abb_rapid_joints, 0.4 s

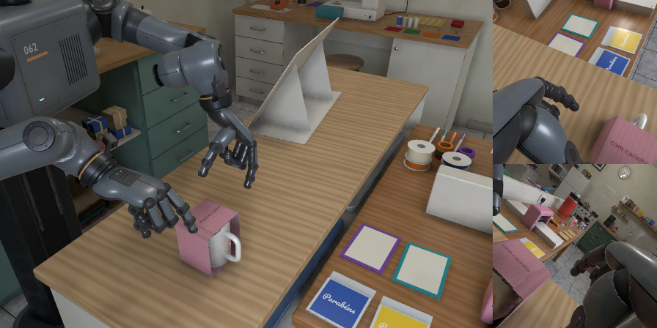R joints 2 69 0 127 -142 59 -137, 536 -263 131, 34 -2 -94, 94 -2 34, 52, tips 17 0 124, 28 93 126, 6 44 75, -13 40 67. L joints 67 25 -57 97 56 -95 125, 577 -91 144, -13 -53 -84, -68 -57 46, 55, tips 17 2 124, 28 -94 125, 6 -44 75, -13 -40 67. Torso joints 656. Camera 855 -725 616, -29 79 -54, 94 35 0
T_ROB_R: MoveAbsJ [2.4,69.4,0.0,127.1,-142.3,59.3,-136.6], vmax, fine, tool0;
T_ROB_R: g_MoveTo 52.3;
T_ROB_R: Set_thumb [17.0,-0.4,123.6];
T_ROB_R: Set_index [27.7,92.7,125.9];
T_ROB_R: Set_middle [5.6,43.9,75.0];
T_ROB_R: Set_ring [-13.1,40.3,66.9];
T_ROB_L: MoveAbsJ [67.1,25.5,-56.6,97.1,55.7,-94.8,124.7], vmax, fine, tool0;
T_ROB_L: g_MoveTo 54.7;
T_ROB_L: Set_thumb [17.2,2.1,124.3];
T_ROB_L: Set_index [27.9,-94.4,125.3];
T_ROB_L: Set_middle [5.6,-43.7,74.6];
T_ROB_L: Set_ring [-13.1,-40.4,66.7];
Set_torso [655.8];

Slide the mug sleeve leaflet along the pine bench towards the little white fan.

T_ROB_R: MoveAbsJ [-17.0,75.0,23.4,129.9,-128.1,55.4,-143.4], vmax, fine, tool0;
T_ROB_R: g_MoveTo 54.2;
T_ROB_R: Set_thumb [16.8,-1.2,123.8];
T_ROB_R: Set_index [27.8,93.4,125.7];
T_ROB_R: Set_middle [5.6,43.9,75.7];
T_ROB_R: Set_ring [-13.1,41.0,66.8];
T_ROB_L: MoveAbsJ [65.4,39.6,-46.4,106.4,64.5,-97.3,110.4], vmax, fine, tool0;
T_ROB_L: g_MoveTo 54.5;
T_ROB_L: Set_thumb [17.1,2.0,123.2];
T_ROB_L: Set_index [28.4,-94.3,125.4];
T_ROB_L: Set_middle [5.6,-43.7,74.2];
T_ROB_L: Set_ring [-13.1,-40.4,66.8];
